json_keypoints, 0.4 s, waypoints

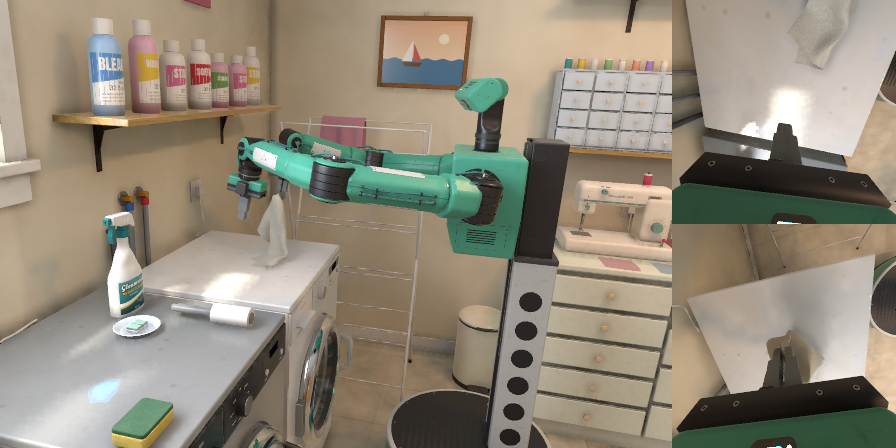R 748 -102 203, 17 0 -98, -98 0 -17, 4. L 763 205 203, 18 0 -98, -98 7 -17, 0. Camera 148 1584 603, 22 -94 -27, -97 -24 4
{"right": {"points": [727.2, -101.4, 321.4, 760.0, -101.7, 205.3, 736.0, -101.6, 201.1]}, "left": {"points": [741.5, 205.2, 320.7, 752.7, 205.8, 200.8, 772.4, 204.5, 204.3]}}

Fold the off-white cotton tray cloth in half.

{"right": {"points": [752.4, -100.5, 346.6, 791.3, -101.2, 232.3, 765.6, -101.1, 226.6]}, "left": {"points": [758.1, 208.4, 346.9, 774.5, 209.2, 227.6, 794.1, 208.6, 232.0]}}
